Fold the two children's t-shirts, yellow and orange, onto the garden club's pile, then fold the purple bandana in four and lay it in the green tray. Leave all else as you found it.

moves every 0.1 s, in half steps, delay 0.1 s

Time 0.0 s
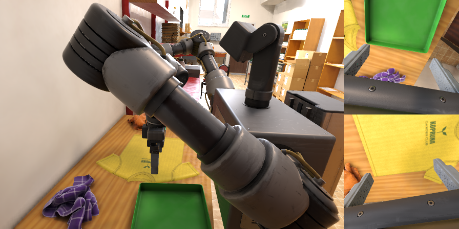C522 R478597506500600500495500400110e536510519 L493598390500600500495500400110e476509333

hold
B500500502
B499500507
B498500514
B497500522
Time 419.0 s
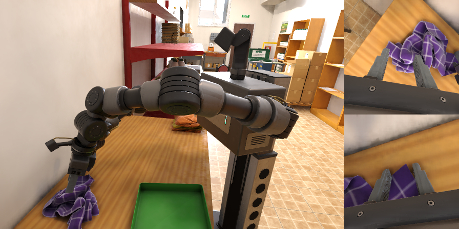C522 R401655438454588510521500598040e468573476 L425618382465593491470498595044e507535373

hold
R500506500500500498493
hold
hold
R500506502502500500500
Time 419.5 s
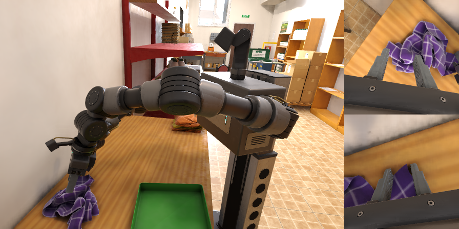C522 R401655438454588509521501598033e468573476 L425618382465593491470498595044e507535373

R501506504502500500490
R500506502502500500490
R501506504500500498503
hold
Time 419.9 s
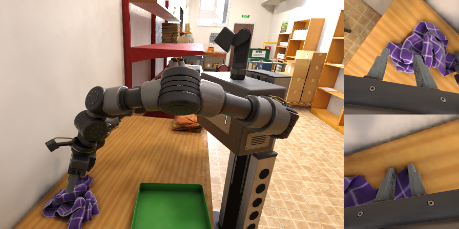C522 R401655438453588510521500598026e468573476 L425618382465593491469498595044e507535373

R500506502500500500490
R500506502502500500490
R500506502502500500490
R502506502502500498503
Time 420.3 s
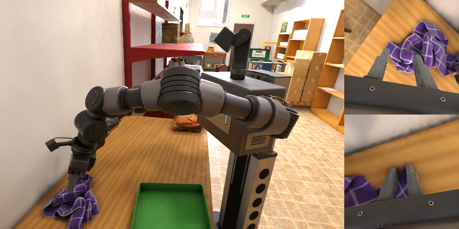C522 R400655438453588510521501598017e468573477 L425618382465593491470498595044e507535373

hold
hold
hold
R500506500500500500490
R500506500500500500490
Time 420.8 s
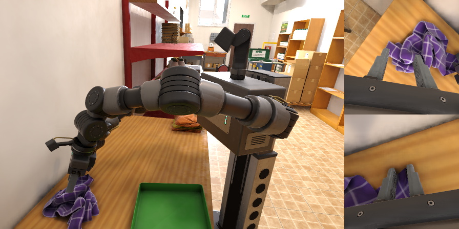C522 R401655438454588510521500598020e468573476 L425618382465593491470498595044e507535373

R500506502500500500490
hold
R501506504502500498503
hold
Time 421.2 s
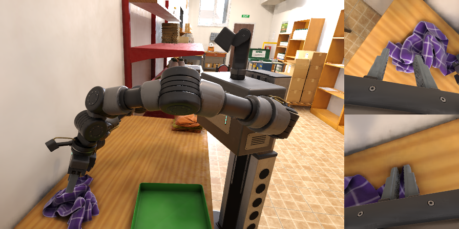C522 R401655438453588510521501598010e468573477 L425618382465593491470498595044e507535373

hold
hold
R500506500500500500494
hold
hold
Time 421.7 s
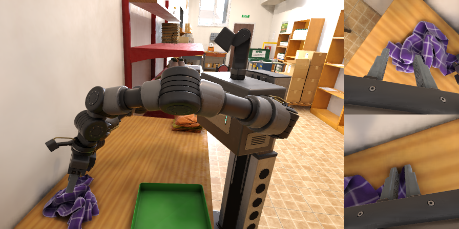C522 R401655438454588510521500598013e468573476 L425618382465593491470498595044e507535373

hold
R500506502500500498495
hold
hold
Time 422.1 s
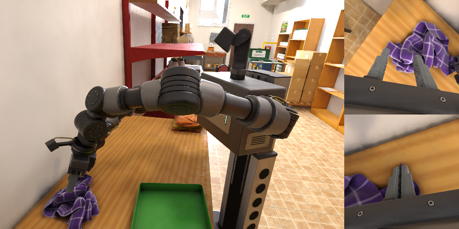C522 R401655438454588510521500598002e468573476 L425618382465593491470498595044e507535373

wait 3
R503498506
R506488511498500498500
R509470519496500499500
R512452527495500497500
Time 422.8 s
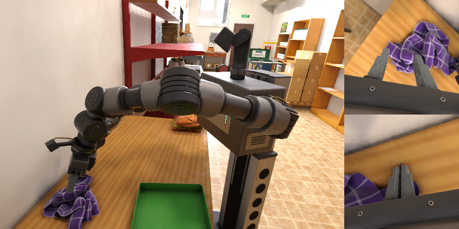C522 R401654439454588510521500598002e466572479 L425618382465593491470498595044e507535373

R517442532495502495500
R521440535493502495500
R527440535493502493500
R529440536495502493500
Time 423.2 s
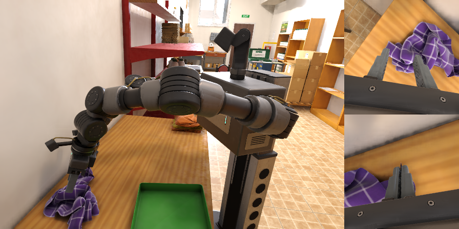C522 R404644445456590506522504598002e459562491 L425618382465593491470498595044e507535373

R531442534495502493500e487444550
R533442534497504492500e495438547
R537442533497504490500e500430544
R537444535497504490500e502434544
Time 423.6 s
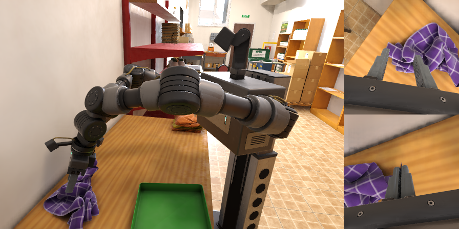C522 R410633451460591504523507597002e456550503 L425618382465593491470498595044e507535373

R537444533497502490500e506432544
R537446531496502488500e513426537
R538444529496504488500e517428536
R542442526495504491500e515438538
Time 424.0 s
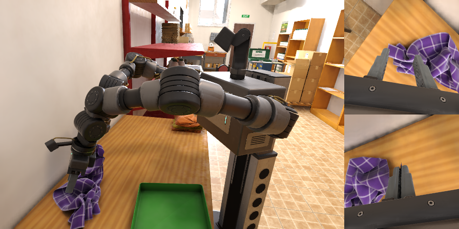C522 R417622458465594502525508596002e457537511 L425618382465593491470498595044e507535373

R544442524495502491500e516446540
R545444522497502490500e519444538
R549444521496502488500e521446533
R551446517497502490500e519454534
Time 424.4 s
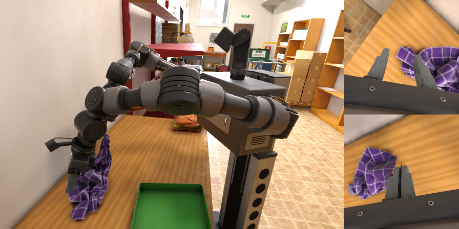C522 R425611462471596499527509596002e461526519 L425618382465593491470498595044e507535373

R546452514497502490500e517466532
R538460513497502492500e514474528
R528472510497502494500
R519482507
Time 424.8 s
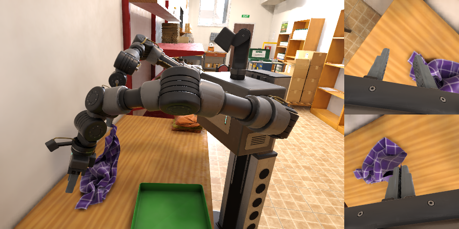C522 R434601465476597497529510595002e464518525 L425618382465593491470498595044e507535373

R510490503499500496500
hold
hold
hold
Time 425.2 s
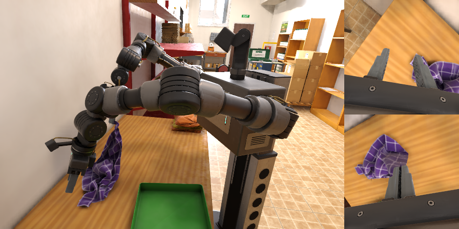C522 R437599466479598496530510595002e465516527 L425618382465593491470498595044e507535373

hold
hold
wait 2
R500490500
R500478500e514476500
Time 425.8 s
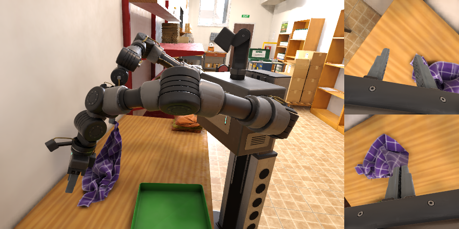C522 R437599466479598496530510595002e465517527 L425618382465593491470498595044e507535373

R502458500e526458498
R506444497500500498500e530454498
R507434495
R505430495
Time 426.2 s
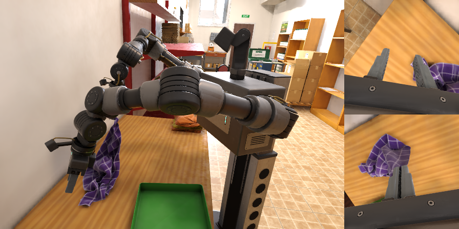C522 R437592466479598496530510595002e469510526 L425618382465593491470498595044e507535373

R503428495500500498500e537452493
R504428497499500496500e543448490
R504434497
R504444497
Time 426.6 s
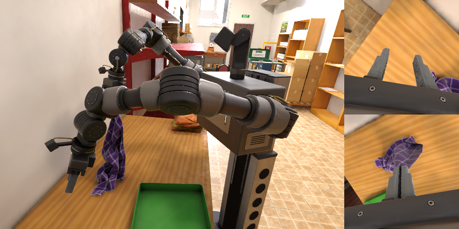C522 R438578465481598496530510595002e476501525 L425618382465593491470498595044e507535373

R502458500
R500474500
R500486500
hold
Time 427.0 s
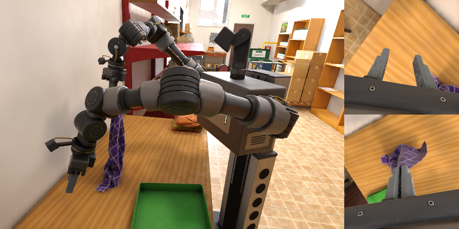C522 R438569465481598496530510595002e480497524 L425618382465593491470498595044e507535373

hold
hold
hold
hold
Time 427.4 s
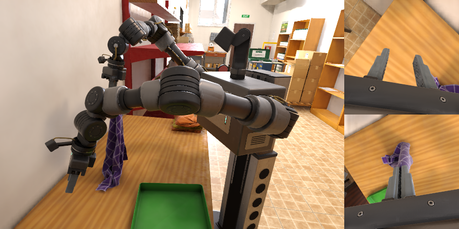C522 R438569465481598496530510595002e480497524 L425618382465593491470498595044e507535373

hold
hold
hold
hold
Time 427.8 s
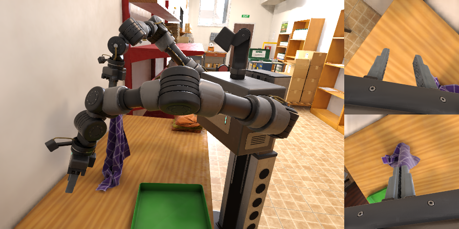C522 R438569465481598496530510595002e480497524 L425618382465593491470498595044e507535373

hold
hold
hold
hold
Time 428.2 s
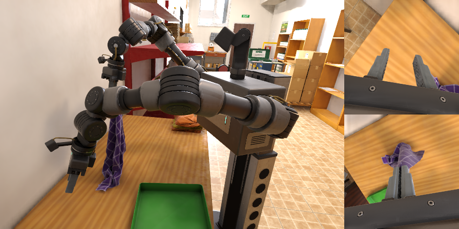C522 R438569465481598496530510595002e480497524 L425618382465593491470498595044e507535373

hold
hold
hold
hold
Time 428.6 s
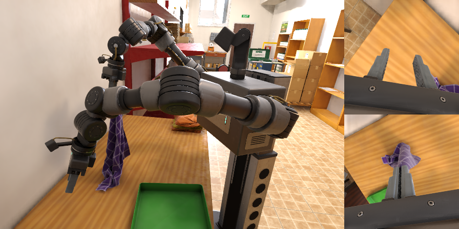C522 R438569465481598496530510595002e480497524 L425618382465593491470498595044e507535373

hold
hold
hold
hold
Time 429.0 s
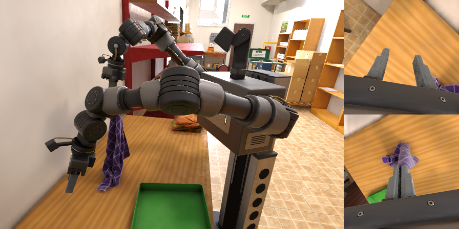C522 R438569465481598496530510595002e480497524 L425618382465593491470498595044e507535373

hold
hold
hold
hold
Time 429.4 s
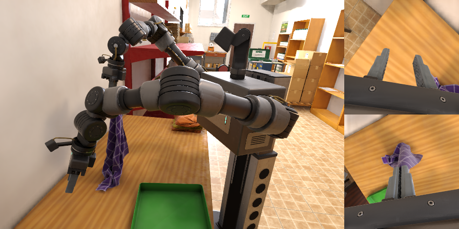C522 R438569465481598496530510595002e480497524 L425618382465593491470498595044e507535373

hold
hold
hold
hold
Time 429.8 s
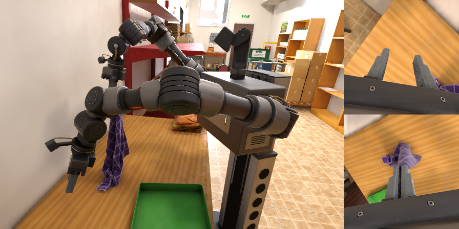C522 R438569465481598496530510595002e480497524 L425618382465593491470498595044e507535373

hold
hold
hold
R497504508500502500500 L508498501502500500496
R492510517500504500500 L517498504504498497500
